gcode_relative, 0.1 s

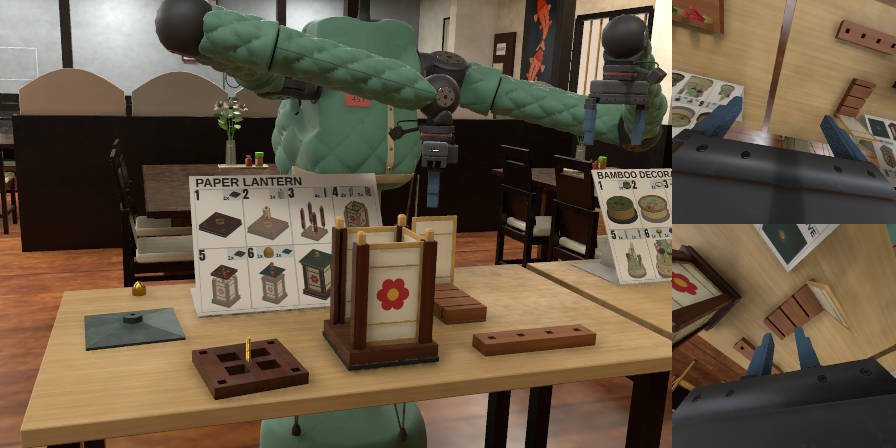R 635 -37 238, 1 0 -100, -88 47 -1, 30. L 687 346 366, 0 0 -100, 0 -100 0, 110. Base. Camera 1858 -632 473, -93 30 -21, 30 95 3

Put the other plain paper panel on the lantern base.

T1 G91 G1 X-11.9 Y6.8 Z-2.2 A0.0 B0.3 C4.1 S29.7
